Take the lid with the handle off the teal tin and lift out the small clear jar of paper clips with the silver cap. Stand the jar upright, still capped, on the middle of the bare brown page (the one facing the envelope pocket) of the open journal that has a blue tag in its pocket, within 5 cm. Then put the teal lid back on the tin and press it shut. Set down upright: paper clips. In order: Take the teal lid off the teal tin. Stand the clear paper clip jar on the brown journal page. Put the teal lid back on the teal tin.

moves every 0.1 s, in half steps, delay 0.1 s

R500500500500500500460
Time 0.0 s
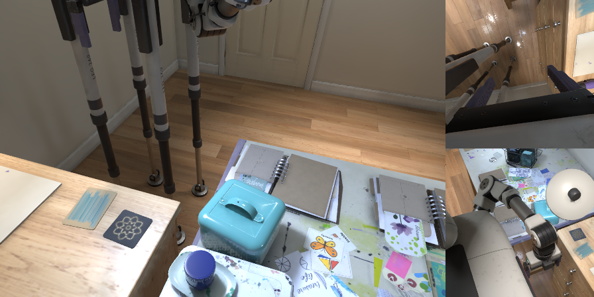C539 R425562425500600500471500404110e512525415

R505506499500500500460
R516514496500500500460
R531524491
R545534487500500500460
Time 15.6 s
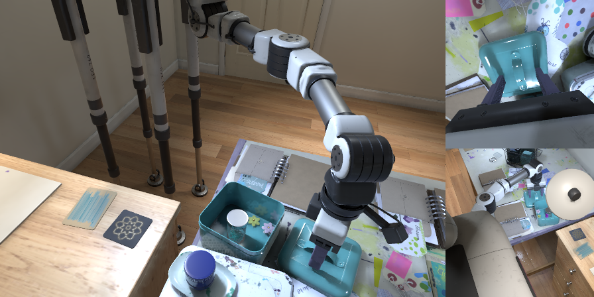C539 R546624325500600500448500415064e535565415

R498460499
R493450500
R479442504
R464442509
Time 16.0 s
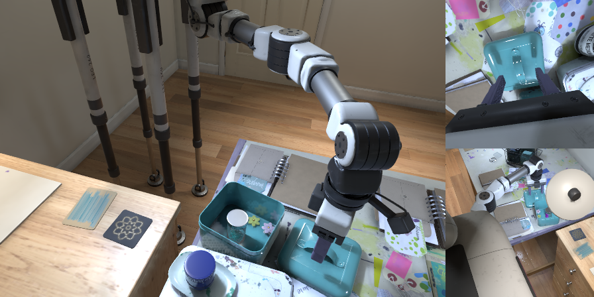C539 R545617325500600500448500415064e535561415

R447454515
R433468518
R428482522
R426490523
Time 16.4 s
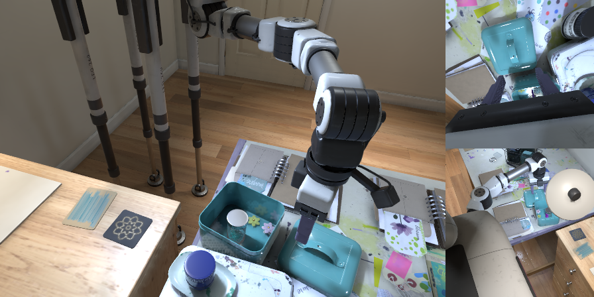C539 R535607328501600500448500415064e538556418

R424498522
R420502520e503508502
R423508519
R428518520
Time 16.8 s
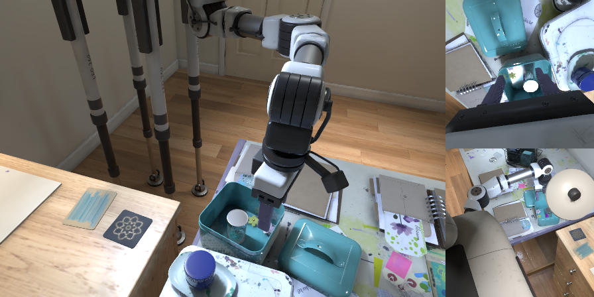C539 R519606332501600500448500415064e541556420

R442538515
R460558509
R479562504
R491554504
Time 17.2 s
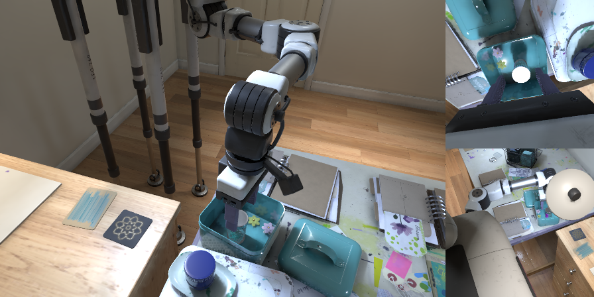C539 R507613335501600500448500415064e540559419

R499542502
R500530500
R501516498
R500506500
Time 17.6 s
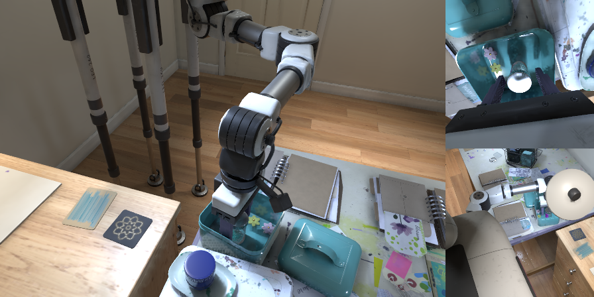C539 R505622336500600500448500415064e541564419

hold
hold
R500500500500500500494
hold
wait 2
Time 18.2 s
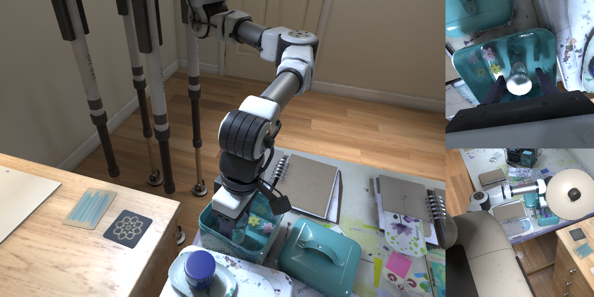C539 R505623336500600500448500415064e541564419

hold
R500500500500500500494
hold
R500500500500500500494
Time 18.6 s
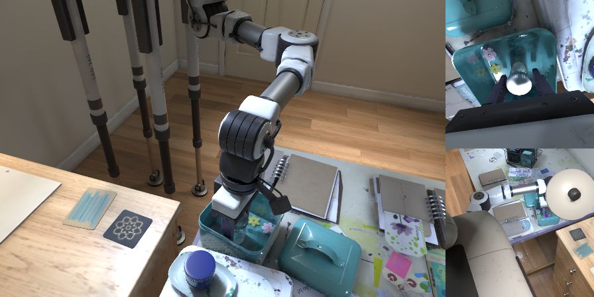C539 R505623336500600500448500415052e541564419

hold
R500500500500500500494
hold
R500500500500500500494
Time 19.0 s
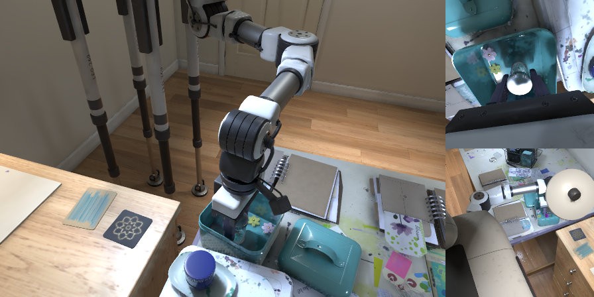C539 R505623336500600500448500415042e541564419

hold
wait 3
R500488500
R501476498
R501462498
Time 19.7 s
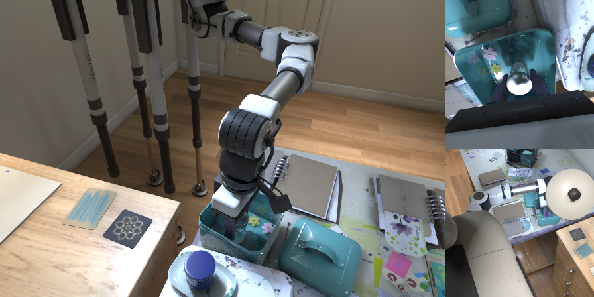C539 R505622336500600500448500415042e541564419

R499452497
R501436503
R503424507
R512424514
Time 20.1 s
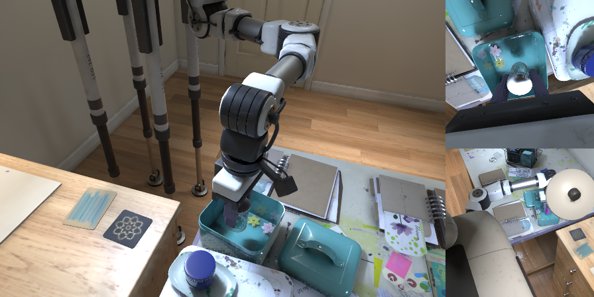C539 R506610336500600500448500415042e540559419

R523434521
R541456534
R553474543
R561486550
